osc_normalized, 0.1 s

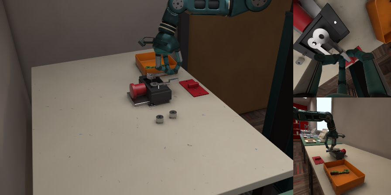R 437 -81 84, -15 -6 -99, -91 -38 16, 5, tips 0 -4 144, 18 10 151, -7 4 148. Base. Camera 782 850 535, -23 -84 -49, -96 28 -3

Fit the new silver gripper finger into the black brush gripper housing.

[0.003, -0.003, -0.024, -0.011, -0.002, 0.008, 0.58, 0.000, 0.000, 0.000, 0.000, 0.000, 0.000, 0.000, 0.000, 0.000, 0.000, 0.000, 0.000]
